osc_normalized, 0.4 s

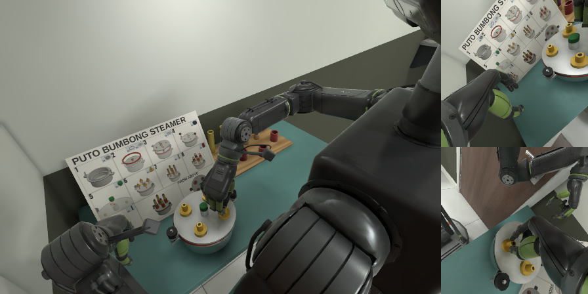R 316 116 944, 0 0 -100, -27 96 0, 0, tips 11 37 125, 19 59 126, 6 45 69, -10 41 62, -22 41 56. L 369 369 972, 0 0 -100, -93 36 0, 41, tips 15 -19 124, 23 -75 125, 6 -75 125, -10 -40 66, -22 -39 60. Base. Camera 11 356 1470, 61 -49 -62, -66 -75 -6

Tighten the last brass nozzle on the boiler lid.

[0.000, 0.000, 0.000, 0.000, 0.000, 0.000, 0.88, -0.014, -0.101, 0.023, -0.024, 0.100, 0.025, 0.000, 0.000, 0.000, 0.000, 0.000, 0.000, 0.000, 0.000, 0.000, 0.000, 0.000, 0.000, 0.000, 0.000, 0.000, 0.15, 0.000, 0.000, 0.000, 0.000, 0.000, 0.000, 0.000, 0.000, 0.000, 0.000, 0.000, 0.000, 0.000, 0.000, 0.000, 0.000, 0.000, 0.000]
